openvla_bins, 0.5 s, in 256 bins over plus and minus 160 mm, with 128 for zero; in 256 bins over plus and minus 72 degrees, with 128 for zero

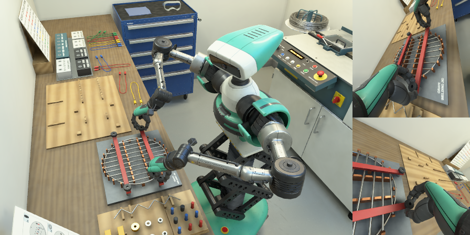R -164 47 1378, -2 79 61, -95 -20 24, 22, tips 15 29 124, 24 66 125, 6 66 125, -10 42 56, -22 42 51. L -60 236 1142, -1 78 62, 84 34 -42, 22, tips 15 -29 124, 23 -65 125, 6 -66 124, -10 -43 56, -22 -42 51. Base. Camera 965, 1 -78 -63

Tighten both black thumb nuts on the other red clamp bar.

128 129 128 127 198 183 23 127 116 131 129 133 129 128 132 129 128 128 128 128 128 128 128 128 127 126 198 184 23 128 139 131 129 124 129 128 124 130 128 128 128 128 128 128 128 128 128
